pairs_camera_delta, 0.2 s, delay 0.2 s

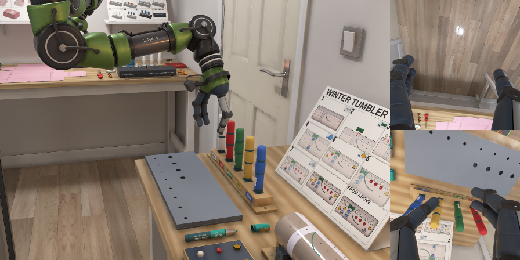R 44 -15 1071, -4 93 37, -60 -32 73, 53, tips 0 -35 145, 12 34 146, -12 35 146. L -524 -358 1842, -2 94 33, -93 10 -35, 126, tips 0 75 145, 12 -74 147, -12 -74 147. Base. Camera 519, 2 -94 -33

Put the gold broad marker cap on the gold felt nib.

R: position x=-59 y=+1 z=-1 rotation rx=-2.4 ry=+10.4 rz=+3.1 grip=+20 thumb thumb_x=+0 thumb_y=-9 thumb_z=+0 index index_x=+0 index_y=+9 index_z=+0 middle middle_x=+0 middle_y=+8 middle_z=+0 | L: position x=+0 y=+0 z=+0 | base forward=+0 left=+0 turn_left=+0.0
